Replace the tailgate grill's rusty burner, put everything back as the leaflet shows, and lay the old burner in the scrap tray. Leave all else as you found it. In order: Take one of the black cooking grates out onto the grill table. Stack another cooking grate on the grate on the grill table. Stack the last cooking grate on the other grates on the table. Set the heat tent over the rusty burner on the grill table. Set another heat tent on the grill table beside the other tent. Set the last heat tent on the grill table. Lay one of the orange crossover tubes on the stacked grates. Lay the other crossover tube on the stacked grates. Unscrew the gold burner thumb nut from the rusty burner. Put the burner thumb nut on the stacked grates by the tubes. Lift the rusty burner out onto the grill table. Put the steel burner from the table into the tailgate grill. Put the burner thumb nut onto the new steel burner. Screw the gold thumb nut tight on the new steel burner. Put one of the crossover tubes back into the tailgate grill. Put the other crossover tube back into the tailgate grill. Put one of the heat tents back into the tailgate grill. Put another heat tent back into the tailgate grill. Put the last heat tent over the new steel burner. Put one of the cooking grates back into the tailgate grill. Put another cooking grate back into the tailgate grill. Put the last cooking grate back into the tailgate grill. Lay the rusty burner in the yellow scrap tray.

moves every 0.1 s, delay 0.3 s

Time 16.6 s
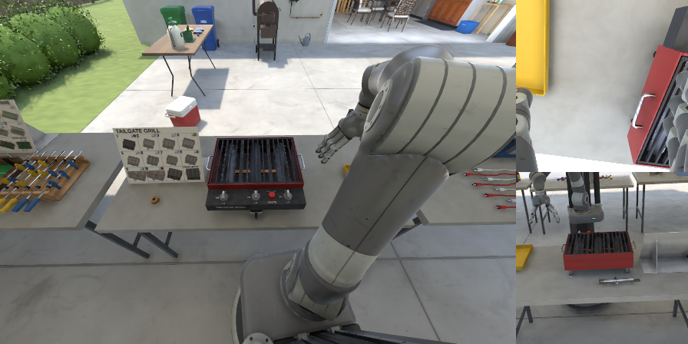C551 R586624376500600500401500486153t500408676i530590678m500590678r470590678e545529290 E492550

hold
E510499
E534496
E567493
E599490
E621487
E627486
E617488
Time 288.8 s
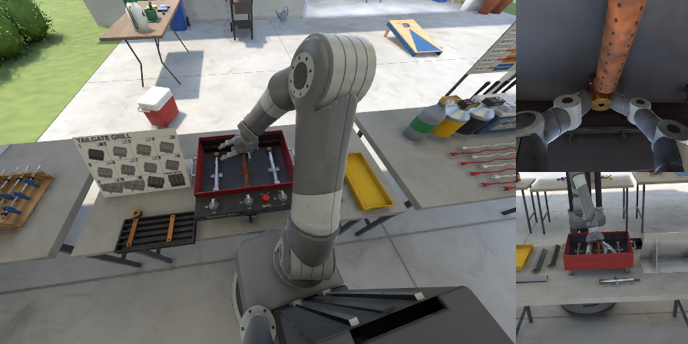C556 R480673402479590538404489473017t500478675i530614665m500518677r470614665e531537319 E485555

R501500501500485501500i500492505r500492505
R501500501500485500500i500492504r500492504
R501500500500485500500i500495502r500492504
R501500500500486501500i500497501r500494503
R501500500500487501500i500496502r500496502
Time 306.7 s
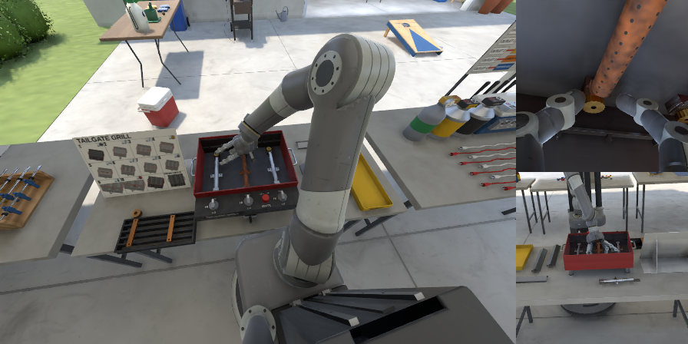C556 R479672400478591536408493461034t500469676i530622659m500526678r470625657e536538321 E485555

Rt500512497
Rt500513497
hold
hold
R497500502
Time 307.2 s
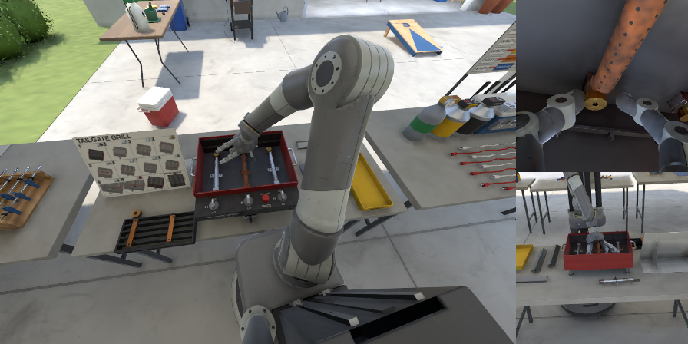C556 R478672401477591536408493461033t500470676i530622659m500526678r470625657e536539321 E485555

R501500506
R504500511
R507501513
R510501507t500504498
R510500500t500495501
R506499498t500491502
Rt500490502
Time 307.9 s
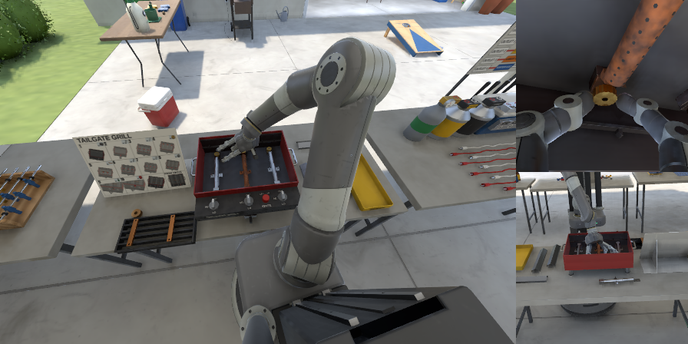C556 R481673406477591536409493460022t500481674i530622659m500527678r470625657e541541324 E485555

R503500499t500493502m500494499
Rm500493499
Rm500492498
R502500497m500490497
R502500496m500489497
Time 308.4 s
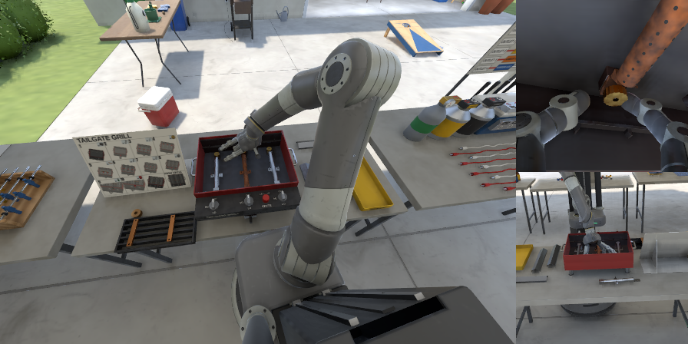C556 R483672405477590536409492460036t500472675i530622659m500532679r470625657e542540323 E485555

R502501495m500489497
R503501496m500488497
R504500496m500487497
R504500496m500487496
R505500496m500486496
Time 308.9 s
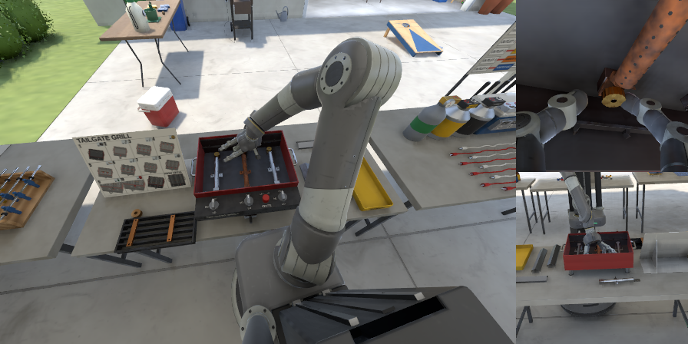C556 R483672404477590536409492460036t500471676i530622659m500531679r470625657e541540323 E485555

Rm500485496
R505500499
Rm500484495
R504500500m500483495
hold
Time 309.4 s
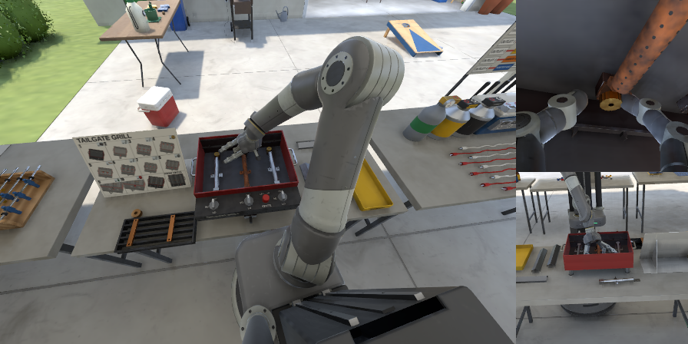C556 R483672403476590536409492459036t500471676i530622659m500530679r470625657e541539322 E485555

Rm500482494
R503500501
R499500499m500482494
R495500496m500482494
R494499489
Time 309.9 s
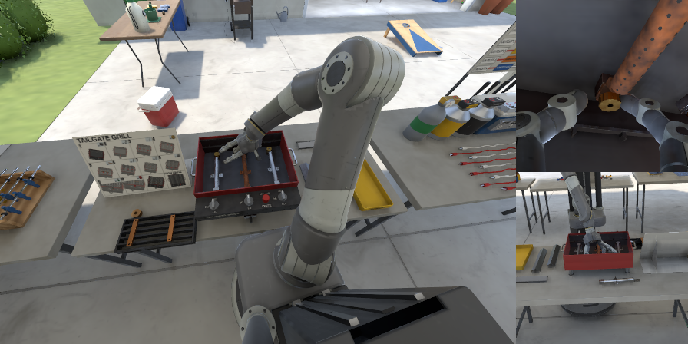C556 R483672402476590536409492459035t500471676i530622659m500529679r470625657e541539322 E485555

R493498484
R491499490m500495499
R489500500m500501501
R492501504m500507503
R493500506t500504499m500512504
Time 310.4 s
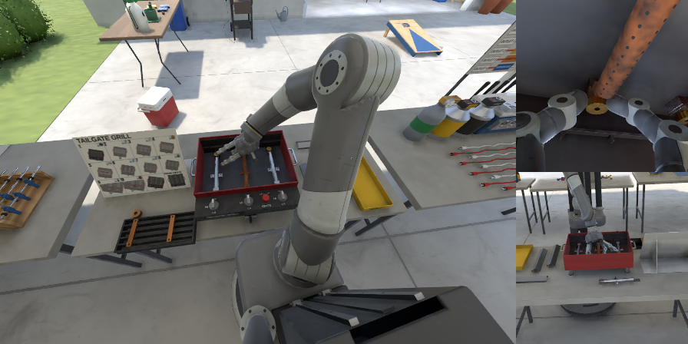C556 R479672398477590536409493460019t500471676i530622659m500513673r470625657e536537319 E485555

R494501506t500506499m500511504
R493501506t500508498m500508502
R493500504t500509498
R493500503t500510498
R492500503t500512498
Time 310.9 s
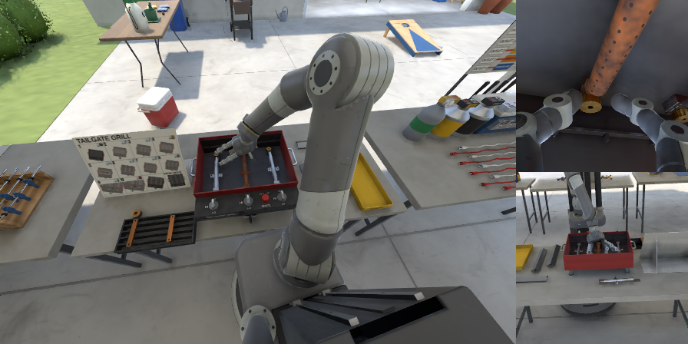C556 R478672399478591536408493461035t500466677i530622659m500524678r470625657e535538321 E485555

R493500504t500513497
R500500504t500514497
R507501505t500515496
R509501509t500514497
R509500513
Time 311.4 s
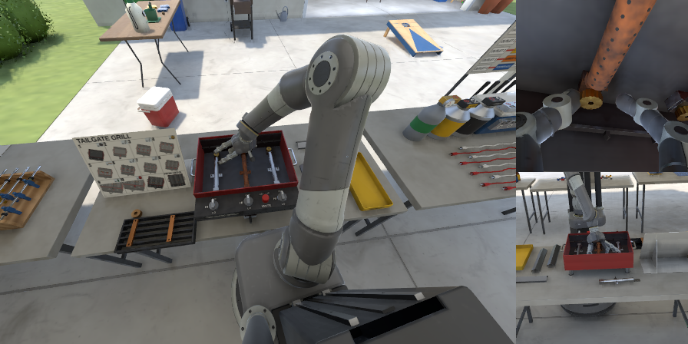C556 R477672402477591536409493460037t500466677i530622659m500526678r470625657e536539322 E485555

R511500508t500503499
R513500500t500494501
R509499495t500492502
R505500494t500492502m500494499
R504500495m500491498
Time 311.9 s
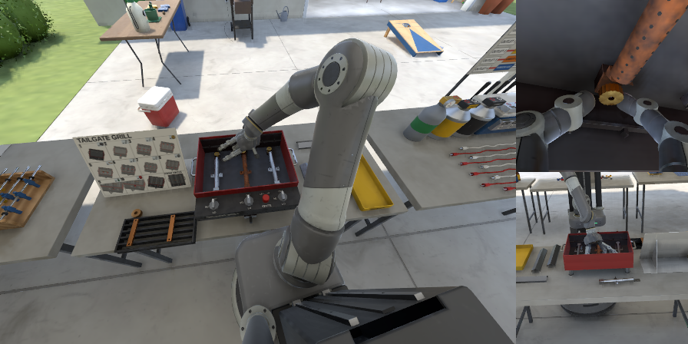C556 R482672406477590536409492459027t500480674i530622659m500530679r470625657e541540323 E485555

R504501496m500489498
R503501496m500487497
R504501497m500486496
R505501498m500485496
R504500498m500484495
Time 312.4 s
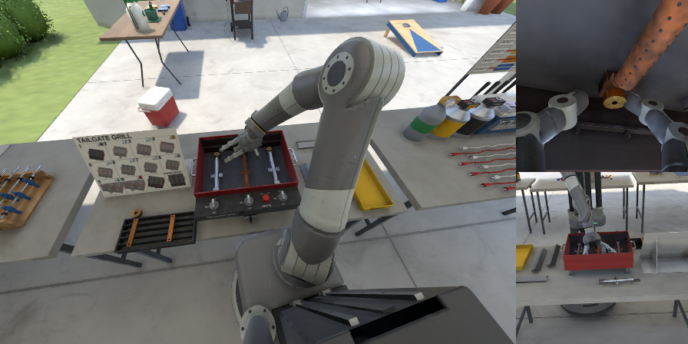C556 R484672404476590536409492460039t500472676i530622659m500534680r470625657e541539322 E485555

R498500497m500483495
R492500496m500483495
R490499490m500485496
R491498485m500489497
R490499490m500498500
